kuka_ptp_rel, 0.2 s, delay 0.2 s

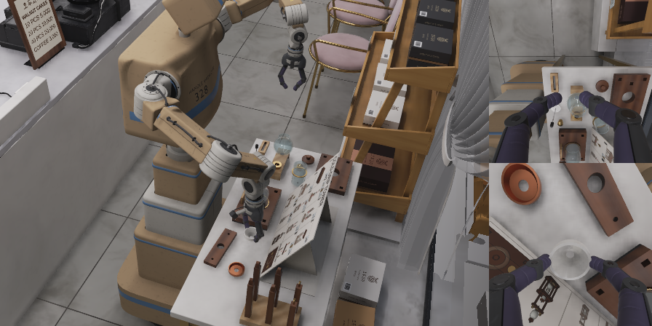R joints 84 29 -122 96 -55 -10 20, 359 -253 70, 1 0 -100, -71 70 -1, 45, tips 0 -32 145, 0 30 146. L joints 114 57 -109 124 -84 11 -22, 318 348 281, 0 0 -100, 100 4 0, 21, tips 0 19 146, 0 -19 147. Torso joints 545. Base. Camera 650 -1474 1483, -20 72 -66, 95 31 5

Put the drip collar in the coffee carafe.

R: PTP_REL {A1 3.30, A2 -6.04, A3 2.36, A4 2.61, A5 -3.33, A6 2.53, A7 8.71}
R: GRIP(30.0)
L: PTP_REL {A1 0.08, A2 -0.01, A3 0.02, A4 0.02, A5 -0.04, A6 0.08, A7 0.03}
L: GRIP(21.4)
